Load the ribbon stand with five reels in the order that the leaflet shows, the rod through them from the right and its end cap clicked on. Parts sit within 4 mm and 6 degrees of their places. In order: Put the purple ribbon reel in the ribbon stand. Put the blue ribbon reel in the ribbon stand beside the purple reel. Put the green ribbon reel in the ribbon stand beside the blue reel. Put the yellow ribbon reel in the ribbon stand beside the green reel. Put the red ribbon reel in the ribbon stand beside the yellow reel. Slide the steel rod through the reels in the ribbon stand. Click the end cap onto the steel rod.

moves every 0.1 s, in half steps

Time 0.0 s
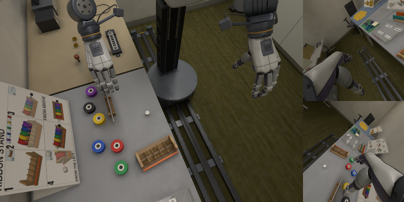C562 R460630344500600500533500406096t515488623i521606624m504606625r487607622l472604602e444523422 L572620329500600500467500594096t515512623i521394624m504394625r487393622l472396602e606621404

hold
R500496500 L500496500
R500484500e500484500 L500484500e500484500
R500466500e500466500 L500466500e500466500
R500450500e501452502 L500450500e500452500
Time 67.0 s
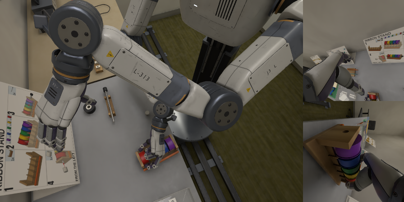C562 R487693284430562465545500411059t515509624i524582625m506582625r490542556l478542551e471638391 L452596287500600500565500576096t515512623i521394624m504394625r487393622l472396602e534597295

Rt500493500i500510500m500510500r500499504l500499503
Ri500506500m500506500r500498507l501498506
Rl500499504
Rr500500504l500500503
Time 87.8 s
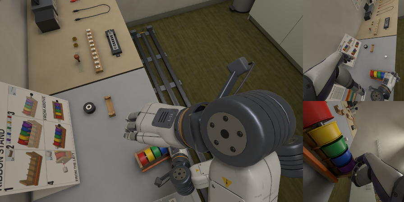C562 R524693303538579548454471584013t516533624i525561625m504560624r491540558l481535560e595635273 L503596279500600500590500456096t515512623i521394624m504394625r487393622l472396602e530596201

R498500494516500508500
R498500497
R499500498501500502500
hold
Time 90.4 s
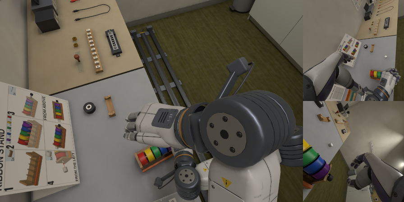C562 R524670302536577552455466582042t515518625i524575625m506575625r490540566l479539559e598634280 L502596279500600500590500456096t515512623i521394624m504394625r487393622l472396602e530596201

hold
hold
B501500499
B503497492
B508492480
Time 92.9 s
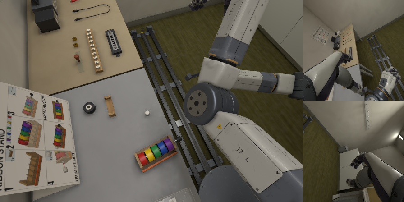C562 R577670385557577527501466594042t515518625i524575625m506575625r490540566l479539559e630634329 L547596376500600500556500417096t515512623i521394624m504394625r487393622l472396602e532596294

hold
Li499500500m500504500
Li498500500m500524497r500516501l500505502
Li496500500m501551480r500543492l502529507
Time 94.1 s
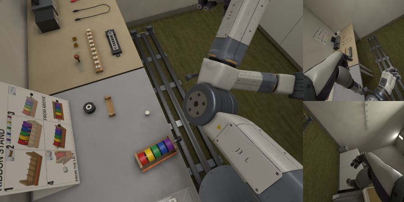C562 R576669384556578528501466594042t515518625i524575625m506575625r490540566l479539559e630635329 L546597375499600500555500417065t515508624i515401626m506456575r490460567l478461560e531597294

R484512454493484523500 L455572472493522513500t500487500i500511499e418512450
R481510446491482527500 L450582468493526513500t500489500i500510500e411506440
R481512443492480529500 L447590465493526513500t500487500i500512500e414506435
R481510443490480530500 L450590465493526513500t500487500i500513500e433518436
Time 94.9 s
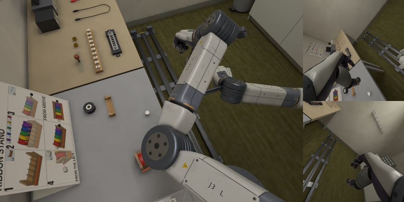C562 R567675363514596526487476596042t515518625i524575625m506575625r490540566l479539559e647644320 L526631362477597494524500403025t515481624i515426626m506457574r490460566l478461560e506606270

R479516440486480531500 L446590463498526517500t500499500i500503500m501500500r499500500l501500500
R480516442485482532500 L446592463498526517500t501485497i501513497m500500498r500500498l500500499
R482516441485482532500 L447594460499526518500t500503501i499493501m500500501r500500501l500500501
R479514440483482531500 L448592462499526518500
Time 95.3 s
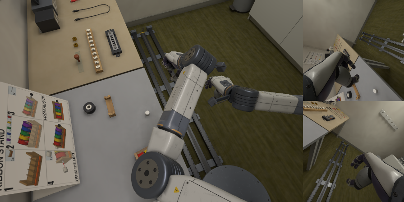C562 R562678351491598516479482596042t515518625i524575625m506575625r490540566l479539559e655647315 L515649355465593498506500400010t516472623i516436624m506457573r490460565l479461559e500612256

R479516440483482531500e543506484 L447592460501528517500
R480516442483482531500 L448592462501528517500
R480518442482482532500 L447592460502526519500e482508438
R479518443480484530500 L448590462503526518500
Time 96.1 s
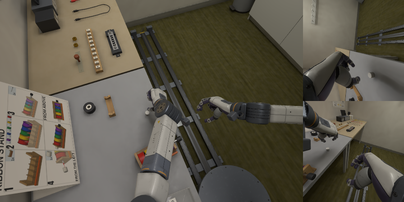C562 R552684326452586486462494592042t515518625i524575625m506575625r490540566l479539559e668649307 L493684341445582517471500404022t515479625i515428625m506457574r490460566l479461560e496617233

R477518444478486527500e516500488 L477542483503512508500
R478516446478488524500e511500491 L488520491502506503500
R484512457483490521500 L498506497
R488510469488494514500
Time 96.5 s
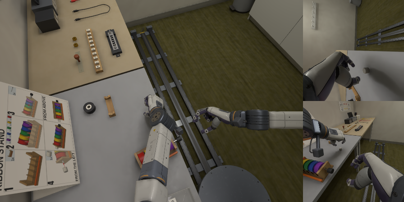C562 R547687315440574470455499589042t515518625i524575625m506575625r490540566l479539559e671649304 L490690338444580521465500406022t515479625i515428625m506457574r490460566l479461560e497619231

R493504485493496508500
hold
hold
L497518502
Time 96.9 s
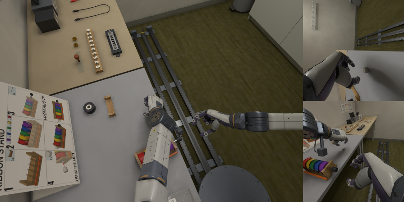C562 R546687313438571467453500588042t515518625i524575625m506575625r490540566l479539559e671649304 L490690338444580521465500406022t515479625i515428625m506457574r490460566l479461560e497619231

L494534502500502500500
L496546501
R500500500 L498544501
L500536500
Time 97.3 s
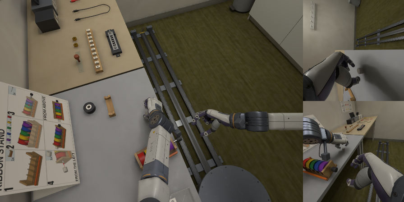C562 R546687313438571467453500588042t515518625i524575625m506575625r490540566l479539559e671649304 L490698339444580522464500407022t515479625i515428625m506457574r490460566l479461560e499622233

L500526500
L500514500
hold
hold
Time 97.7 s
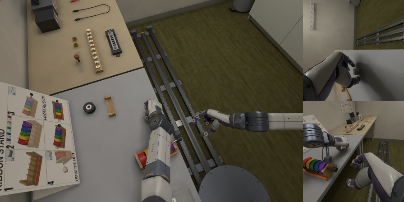C562 R546687313438571467453500588042t515518625i524575625m506575625r490540566l479539559e671649304 L489701339444580522464500407022t515479625i515428625m506457574r490460566l479461560e501624233

hold
Rt500506500i500495500m500495500 Lt500493500i500504500
hold
Rt500506500i500495500m500495500 Li500504500
Rt500505500i500495500m500495500 Lt500495500i500504500
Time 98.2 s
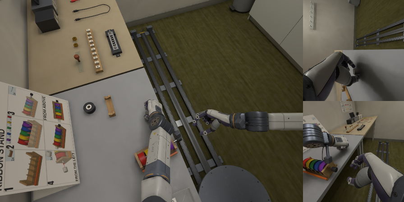C562 R546687313438571467453500588031t515524625i524570625m506570625r490540566l479539559e671649304 L489701339444580522464500407013t515472625i515431625m506457574r490460566l479461560e501624233

Rt500505500i500495500m500495500 Lt500495500i500504500
Rt500505500i500495500m500495500 Li500504500
Rt500505500i500495500m500495500 Lt500495500i500505500
Rt500505500i500495500m500495500 Lt500499500i500501500
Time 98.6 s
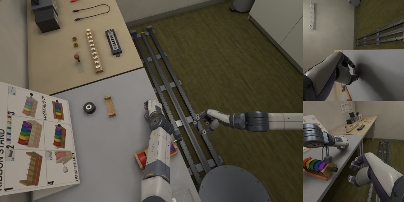C562 R546687313438571467453500588019t515530625i524563625m506564625r490540566l479539559e671649304 L489701339444580522464500407008t515468625i515435626m506457574r490460566l479461560e501624233

Rt500505500i500495500m500495500 Lt500493498i500506498m500500499r500500499l500500499
Rt500506500i500495500m500495500 Lt501488496i502511497m500500497r500500497l500500497
Rt500504500i500497500m500498500 Lt501485495i502514496l501500497
Rt501511497i499495499m500495498r500500499 Lt501487495m500500497r500500497
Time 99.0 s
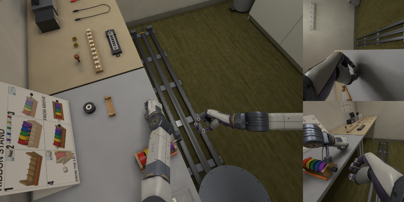C562 R546687313438571467453500588008t515536625i524558625m506559625r490540566l479539559e671649304 L489701339444580522465500407005t515466624i516436625m506456571r490460563l479461557e501624233

Rt500502500i500499500m500499500r500500501 Lt501486496i502514496m500500497r500500497l501499498
Rt501511496i499495498m500495498r500500499l500501499 Lt501487496m500500497l501500498
R487504493t501516493i498491496m499492496r500500497l500500498 L499484498499498498500m500500497r500500497l500500498
R465510481t499497501i500500501m500500501r500500501l500500501 L498456494496498495500m500500497r500500497l500500498
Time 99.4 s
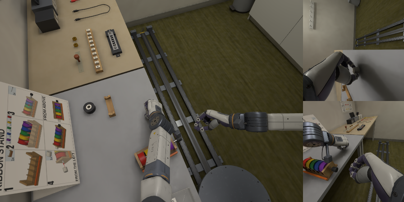C562 R545688312438571467453500588000t515546621i523554624m506553623r490540564l479539558e670649304 L489699339444580521465500406005t515466624i516436625m507456568r490460560l479460555e501623233

R452514474r500500502 L492430486494494489500
R459514476i501502501r500500502 L486424473492488481500m500500497r500499497l500499498
R473508485 L483428462489484473500
L484436457487482470500e455430474
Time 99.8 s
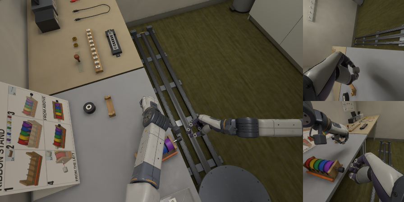C562 R537690308438571467453500588003t515538624i524556625m506556626r490540566l479539560e662651299 L487685332455588512473499404005t515466624i516436625m507456565r490459557l479459552e492613229

R497500500 L483444455487480467500m500499498r500499499l500499499e462434474
L479456453487480464500e470444471
L478464452489480463500
L478470452490480465500t502486496r499499499
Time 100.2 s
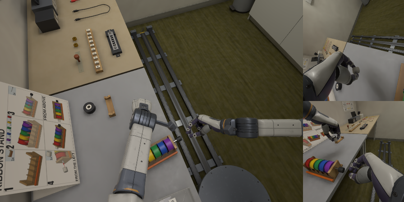C562 R537690308438571467453500588004t515538625i524556625m506556626r490540566l479539560e662651299 L484677323476597500486496401006t515466624i516436625m507455563r490459557l478459552e486602223

R500500500 L479474450490480465500
L479482450493478465500
L479486453493478465500
L479490453495478464500
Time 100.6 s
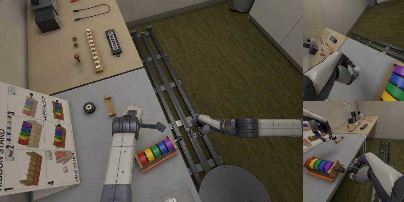C562 R537690308438571467453500588004t515538625i524556625m506556626r490540566l479539560e662651299 L481673313500600493499493400006t516466624i516436625m507455563r490458556l478458551e484596216

L478492452497478464500
L478498449497478464500
L478502449497478464500
L478506449500478464500
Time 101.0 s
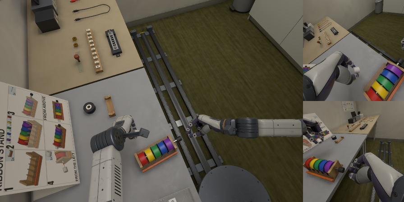C562 R537690308438571467453500588004t515538625i524556625m506556626r490540566l479539560e662651299 L478673303525596493512490401006t516466624i516436625m507455563r490458556l478458551e484594208

L478510449501478466500
L480514448503478465500
L480518448503478465500
L480522448505476464500
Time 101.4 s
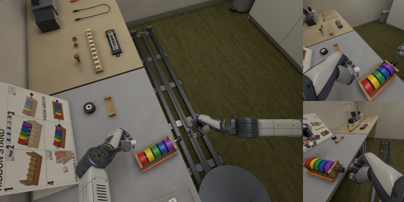C562 R537690308438571467453500588004t515538625i524556625m506556626r490540566l479539560e662651299 L474675293548588501524488404006t516466624i516436625m507455563r490458556l478458551e486595202

L481528449506476465500
L481532449507478467500
L482538451507478467500
L482548451508478468500
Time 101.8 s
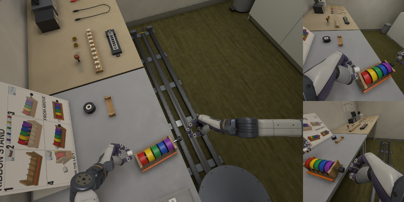C562 R537690308438571467453500588004t515538625i524556625m506556626r490540566l479539560e662651299 L471681283566574514536485408006t516466624i516436625m507455563r490458556l478458551e489600198

L484556454508478471500
L486560455509480473500
L490554465507484477500e529560518
L494542476505490486500e526550520
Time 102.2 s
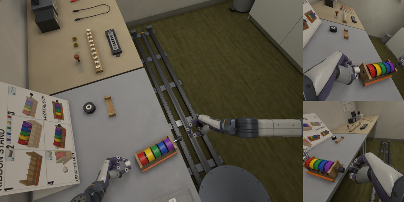C562 R537690308438571467453500588004t515538625i524556625m506556626r490540566l479539560e662652299 L469692275575560527545483412006t516466624i516436625m507455563r490458556l478458551e494611201

L499526488501494494500e517530515
Le506512508
hold
L500500500
hold
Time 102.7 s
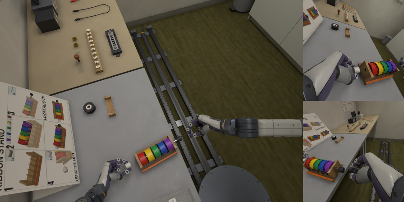C562 R537690308438571467453500588004t515538625i524556625m506556626r490540566l479539560e662651299 L469694274575559528546483413006t516466624i516436625m507455563r490458556l478458551e496615202

R500502500t500506500i500495500m500494500
R492512496
R484522492i500495500
R479522489t501511496i498495498m499495497r500500499l500500499e477504487
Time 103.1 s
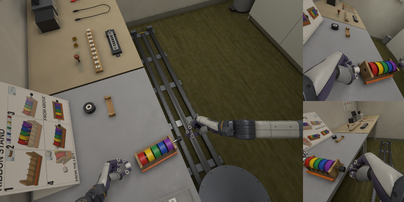C562 R535693307438571467453500588000t515542625i524552626m506552626r490540566l479539560e660651298 L469694275575559528546483413006t516466624i516436625m507455563r490458556l478458551e496615202

R481516489500502500500t503521491i497491496m499490494r500500497l500500498e480504490
R483508491t504531484i496486493m498485491l501500497
R485504491t506537477i495481490m498481488r500500497
R485500494i495482491r500500497l501501497
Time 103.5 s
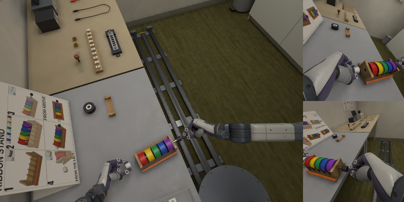C562 R532695305438571467454500589000t516548623i524550625m507550625r490540563l479539557e657652296 L469694275575559528546483413006t516466624i516436625m507455563r490458556l478458551e496615202

R484500492t504533480i494484492m497483489r500500497
R485500494t505533480i494482491m498483489r500500497l500500498
R487500493t505531481i495483491r500500497l500500498
R485500491t504528484i495486493m499485491l500500498
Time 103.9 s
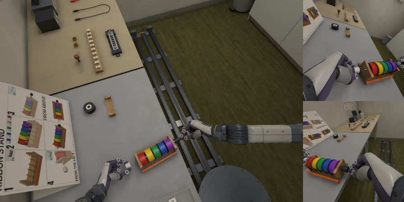C562 R529694304437571467454500589000t515549622i524550625m506549624r491540559l479539554e654652295 L469694275575559528546483413006t516466624i516436625m507455563r490458556l478458551e496615202

R485500491i495486493r500501498l500501498
Rt505530482i496483492m499484490
R496500498t507532480i497480490m499483489r499501499l500501499
Rt506530482i496483491m499484490r499501499l500501499
Rt504526485i496486493m499486491
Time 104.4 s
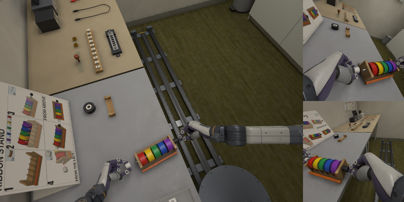C562 R528695303438571467454500589000t515549622i523550625m506549624r490541557l478541552e652652293 L469694275575559528546483413006t516466624i516436625m507455563r490458556l478458551e496615202

Rt504525486m499486492r500501499
Rt504527484m498486491
Rt506529482i497482491m499484490
Rt506531481m499483490
Rt505529482m499484490r500501499
Rt505529483i496483492
Rt505528484m499485491r500501500
Rt505529483i496484492
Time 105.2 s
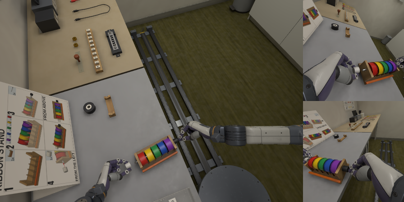C562 R528695303438571467454500589000t515550622i524549625m505549624r490543556l478541552e652652293 L469694275575559528546483413006t516466624i516436625m507455563r490458556l478458551e496615202

Rt504525486i496487494m499486492
Rt504523487i496488494m499487493
Rm499488493
Rt504521489i498487494m499489493r500499501l500500501 L501500502502502499500
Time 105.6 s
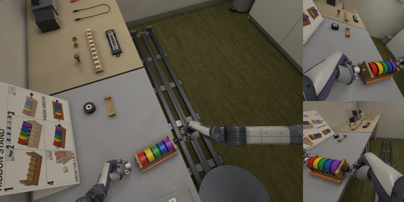C562 R528695303438571467454500589000t515550622i523550625m506549625r490543557l478541552e652652293 L469694275575559528546483413006t516466624i516436625m507455563r490458556l478458551e496615202

L507502502502506499500
Rt505526485i496485492m499486491 L514504505500510497500
Rt507531480i496482490m501484490 L515504503499508498500
Ri496483491r499501499l500500499 L512502506
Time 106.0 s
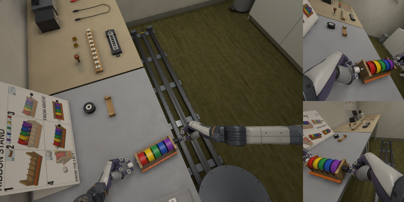C562 R528695303438571467454500589000t516552622i524548624m506549624r490542558l478541552e652652293 L471695275578558524541482411006t516466624i516436625m507455563r490458556l478458551e496616204

Rt504527483i495487493m499485491 L511500504
Rt504525484 L512500506e505506491
Rt504526484 L512498506
Ri496486493 L511500507
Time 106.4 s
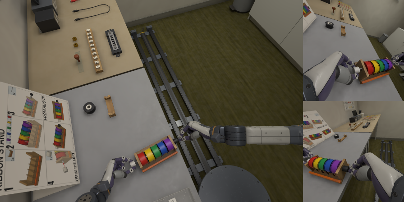C562 R527695303438571467454500589000t515552621i523549624m506549624r489543557l478541552e652652293 L474694276577558524541482411006t516466624i516436625m507455563r490458556l478458551e497617202

L508500507
Ri496485493 L507502502
hold
hold
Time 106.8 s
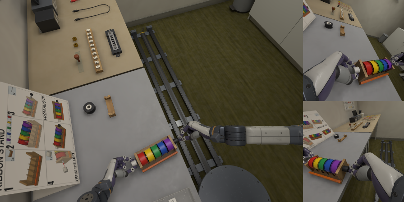C562 R527695303438571467454500589000t515552622i523549625m506549624r489543557l478541552e652652293 L475695277577558524541482411006t516466624i516436625m507455563r490458556l478458551e497616202

Rt504524486i497487493m499487492 L501500502
Rt504523487l501500500
Rt504524486i497486493m499486492
Rt506530480i497483491m499483490 Lt503481493i503520493r500499500
Ri497483491 L503500500t504469486i505531486m500500501r500499501
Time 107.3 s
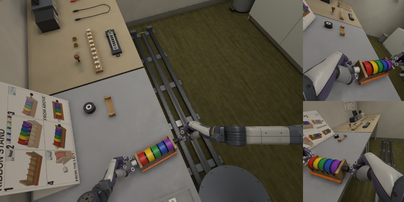C562 R527695303438571467454500589000t515552621i523548624m505549624r489543557l478541552e652652293 L475695277577558524541482411005t516466624i516437625m507455563r490458556l478458551e497616201

Rt505527484i496486493m499485491r500500499 L504500502t505463481i507536481r500499500
R496500498t504524486i495487494m499486492 L505500504501500502500t505462480i507536480
R492500496t504523486i496487494m499487492 L505498504m500500499
R489498496t503518490i496490495m499489494r500500501 L508498504t504464481i507535481
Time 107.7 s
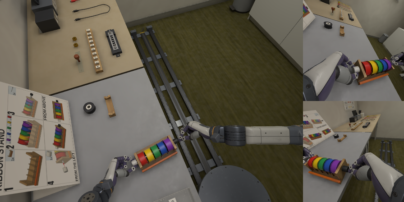C562 R527695303438571467454500589000t516553621i524548624m506548624r490543556l478541551e651652293 L476695277577559525542483411002t516464624i516439624m507455563r490457556l478458551e497616201

R489498493t502515492i497492496m499490495l500500501 L509498505t504467483i507533483l500500499
R489498493t504519489i498488494m499489493 L511500507t505465481i508535481
R488496491t502517491i497491496m498490494 Lt506465482i507535481
Rt501515493i497492497m498491495r500499501l501500501 L512500506
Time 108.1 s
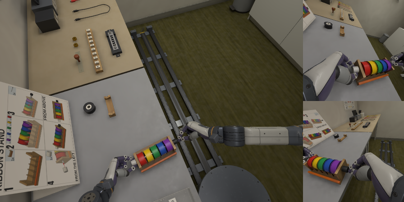C562 R526695303438571468454500589000t516552621i524548624m507549624r490543557l478541552e650652293 L476694278577559525542483411001t514463623i515439624m507455563r490457556l478458551e497616200

Rt502518491i497491496m498489494
Rt501514493i497492497m498491495
Rt501510495i497495498m498493496r500500501
Rt501512494i497495498m499492496
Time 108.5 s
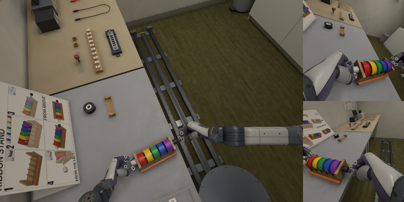C562 R526695303438572468454500589000t516552622i523547624m506548624r490542559l479541553e650652293 L476694278576559525542483411001t514463623i516439624m507455563r490457556l478458551e497616200

Rt502513493i497493496m499492495l500499501
Rt503519489i497490495m500489493
R494496495t504520489r500500499l501500500
R500496497t505527483i496486493m500485491l500501499 L507500502
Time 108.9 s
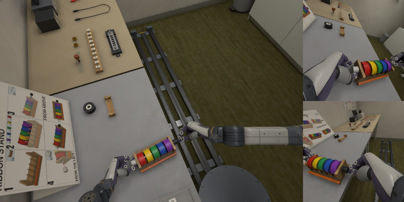C562 R526695303438571468454500589000t515553621i523546623m505547623r490542559l479541554e650652293 L476694278577559525542483411001t514463623i516439624m507455563r490457556l478458551e497616200

R506496501t505526484i495488494r500501498l500501498 L502500499
R511496504t504524485i496488494m500487492 L498500497
R517498509t503519489i496490495m500490494 L494500495
R521502511t502515492i496492496m500492495 L491500495
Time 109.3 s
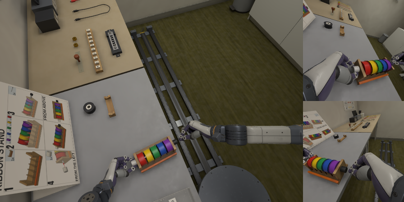C562 R529694304438571467454500589000t515555620i523548624m505546623r490543557l478541552e652652294 L475695277577559525542483411001t516463623i516439624m507455563r490457556l478458551e497617201

R517502509t504519489i497488494m500490494 L490498497
R509500505t504520488i496487494m500489493
L496498498
Rt503517490i496489494m500491494
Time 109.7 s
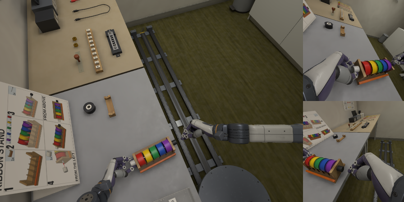C562 R531695305438571467454500589000t516555620i525547624m505545622r490543557l478541552e655652294 L474695277577559525541483411001t516463623i516439624m507455563r490457556l478458551e497617202

Rt502513493i496493496m500493496
Rt502515492i496492496r500499501l501500501
Rt505525483i495485492m500490494r500499500l501500500
Rt506523484m500492494r500500499
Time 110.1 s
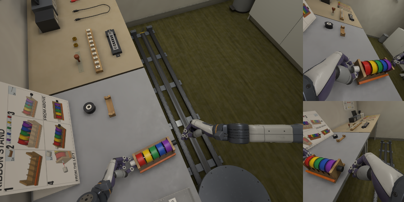C562 R531695305438571467454500589000t514560618i523546623m505540620r490542558l479541552e655652294 L474695277577559525542483411001t516463623i516439624m507455563r490457556l478458551e497617201

Rt505520486i495487493m500494495l500500499 L500500500
Rt504515490i496488494m500495497 L500504500
Rt504515490
L500502500
